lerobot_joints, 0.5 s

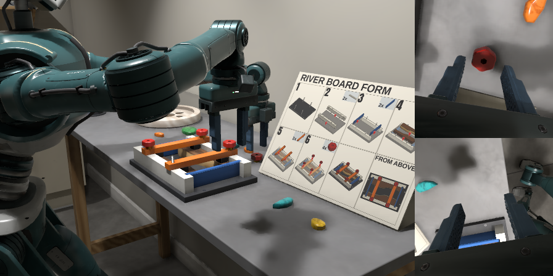R joints 102 52 -89 108 -80 97 -54, 431 -220 184, 0 0 -100, -93 -36 0, 51. L joints 78 16 -73 54 73 -94 -25, 602 138 53, 0 0 -100, 87 49 0, 46. Torso joints 392. Base. Camera 224 -1055 456, 18 94 -29, 98 -20 -2
{"right_j1.pos": 101.6, "right_j2.pos": 51.6, "right_j3.pos": -88.8, "right_j4.pos": 108.3, "right_j5.pos": -79.9, "right_j6.pos": 97.4, "right_j7.pos": -53.8, "right_grip.pos": 47, "left_j1.pos": 77.8, "left_j2.pos": 16.2, "left_j3.pos": -73.4, "left_j4.pos": 54.2, "left_j5.pos": 73.0, "left_j6.pos": -93.6, "left_j7.pos": -24.8, "left_grip.pos": 42, "t1.pos": 392.1, "forward.pos": 0.0, "left.pos": 0.0, "turn_left.pos": 0.0}

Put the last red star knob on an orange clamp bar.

{"right_j1.pos": 101.6, "right_j2.pos": 51.7, "right_j3.pos": -88.9, "right_j4.pos": 108.4, "right_j5.pos": -80.0, "right_j6.pos": 97.4, "right_j7.pos": -53.8, "right_grip.pos": 47, "left_j1.pos": 77.1, "left_j2.pos": 16.1, "left_j3.pos": -73.5, "left_j4.pos": 54.0, "left_j5.pos": 72.6, "left_j6.pos": -92.7, "left_j7.pos": -24.9, "left_grip.pos": 42, "t1.pos": 392.1, "forward.pos": 0.2, "left.pos": 0.0, "turn_left.pos": 0.0}
